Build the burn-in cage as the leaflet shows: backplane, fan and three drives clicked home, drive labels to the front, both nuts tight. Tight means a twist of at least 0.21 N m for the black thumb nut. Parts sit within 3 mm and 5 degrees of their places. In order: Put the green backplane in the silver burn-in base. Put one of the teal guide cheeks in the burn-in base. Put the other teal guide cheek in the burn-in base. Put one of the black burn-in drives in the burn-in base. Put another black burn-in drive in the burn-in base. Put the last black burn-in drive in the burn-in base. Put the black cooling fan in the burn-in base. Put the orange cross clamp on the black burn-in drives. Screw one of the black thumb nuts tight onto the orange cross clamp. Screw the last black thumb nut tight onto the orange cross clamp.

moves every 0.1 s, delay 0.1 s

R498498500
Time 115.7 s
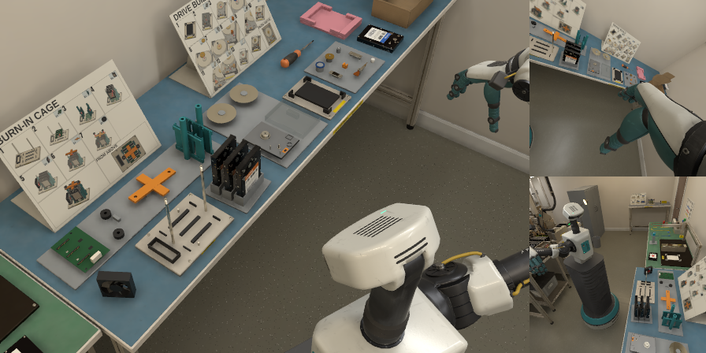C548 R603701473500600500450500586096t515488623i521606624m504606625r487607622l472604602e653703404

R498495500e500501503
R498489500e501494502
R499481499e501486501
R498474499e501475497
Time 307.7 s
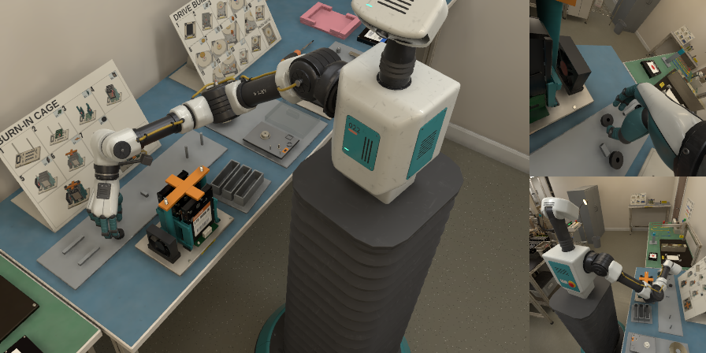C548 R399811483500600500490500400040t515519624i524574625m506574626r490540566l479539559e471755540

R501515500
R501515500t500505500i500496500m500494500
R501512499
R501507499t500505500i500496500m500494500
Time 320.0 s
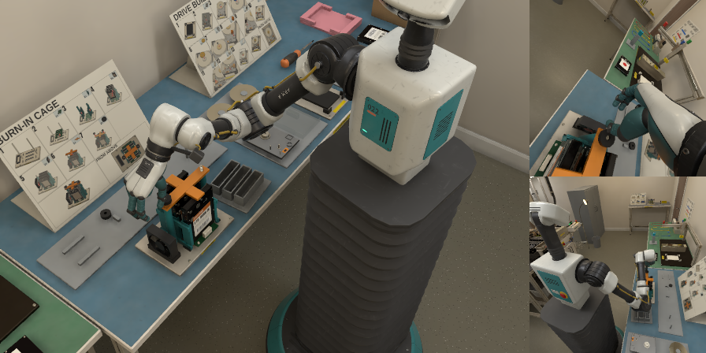C548 R428775470500600500437500422029t518530622i524574625m506574625r490541566l479540559e487765546

R511500513500496500500t493490501
R516499508500496500500t497488501
R517498501500497500500t500491501
R516498496500497500500t504495501
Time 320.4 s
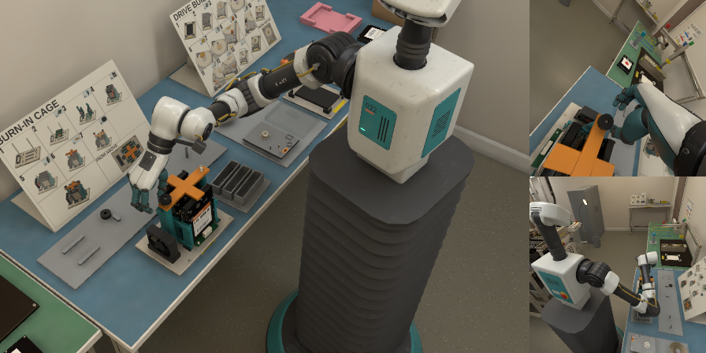C548 R431776476500600500441500420038t509521623i524574625m506574625r490540566l479539560e487760555

R513499491500497500500t505500501
R510500488500496500500t506502500
R505499485500496500500t505504500
R500499485500497500500t504505500
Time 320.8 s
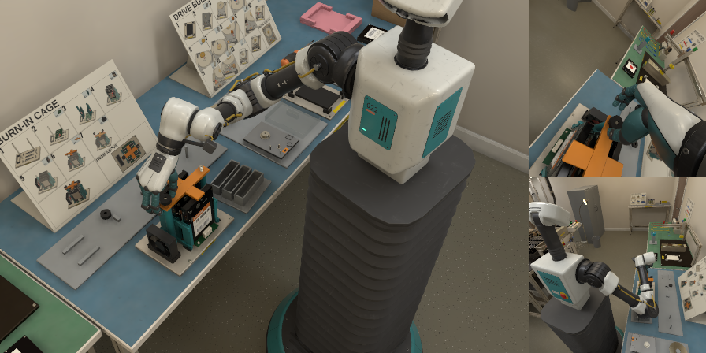C548 R437776473500600500444500417043t513516624i524574625m506574625r490540566l479539560e489763553

R495499486500497500500t502507500
R490499488501497500500t500506500
R487498493500496500500
R486499499500496500500t496506499
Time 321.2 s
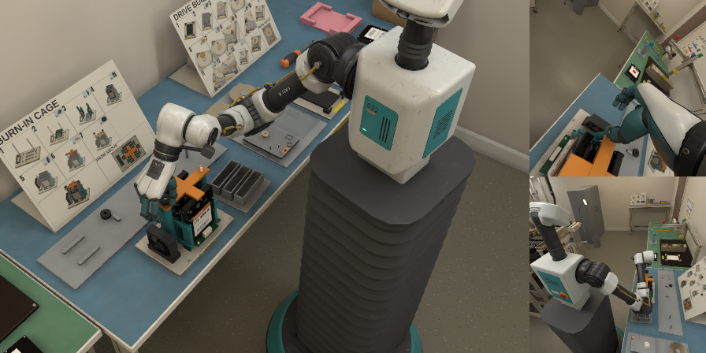C548 R435776467500600500449500414041t520518625i524574625m506574625r490540566l479539560e489768541

R486499506500497501500t493504499
R489500511501497501500t491500500
R494500515501496500500t490496500
R500500516500496500500t491491501
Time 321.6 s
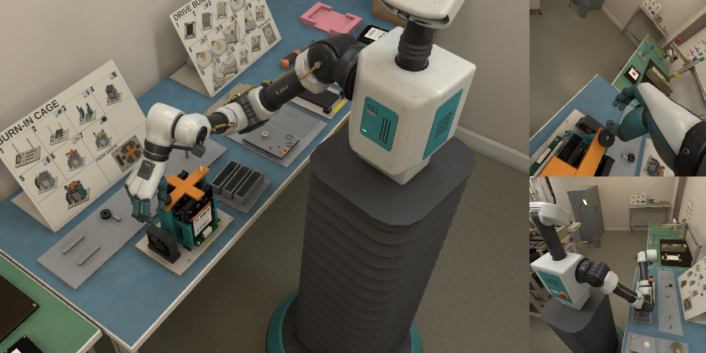C548 R430775469500600500453500412029t518530623i524574625m506574625r490540566l479539560e485763547

R507500515500497500500t494487501
R513500511500497500500t498486502
R517499505500496500500t501489501
R517498499500496500500t503494501
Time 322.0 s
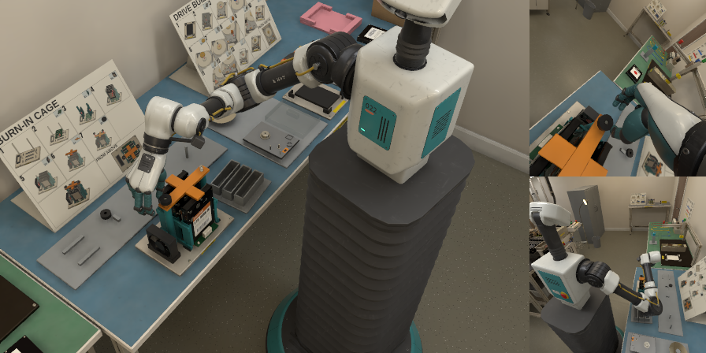C548 R432776474500600501456501410039t509520624i524574625m506574625r490540566l479539560e484757557

R514498494500497500500t504498501
R511499490500497500500t504503500
R507500487500497500500t503505500
R503499485500497500500t502506499
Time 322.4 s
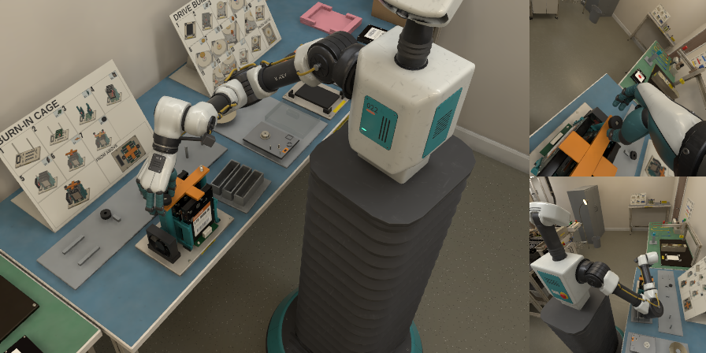C548 R438776473500600500462500408044t514515625i524574625m506574625r490540566l479539560e486760555

R497498485500497500500
R493499486500496500500t501508499
R489499490500496500500t499509499
R486499495500496500500t496509499
